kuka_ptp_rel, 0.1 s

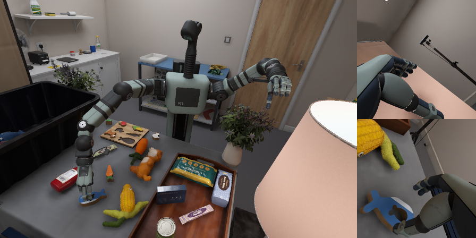R joints 110 23 -28 58 -40 -13 -13, 625 -439 70, 0 0 -100, 99 17 0, 67, tips 12 0 105, 20 79 106, 5 79 105, -8 34 55. L joints 156 41 41 87 11 -4 -47, 638 197 538, 69 -29 -66, -61 25 -75, 81, tips 13 10 103, 18 -89 104, 3 -89 105, -11 -90 102. Torso joints 643. Base. Camera 1157 -160 758, -85 10 -51, 6 99 9

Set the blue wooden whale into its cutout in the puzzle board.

R: PTP_REL {A1 -1.60, A2 0.54, A3 0.86, A4 -0.60, A5 0.30, A6 1.00, A7 0.11}
L: PTP_REL {A1 -0.06, A2 -0.08, A3 0.02, A4 -0.08, A5 -0.01, A6 -0.02, A7 0.02}
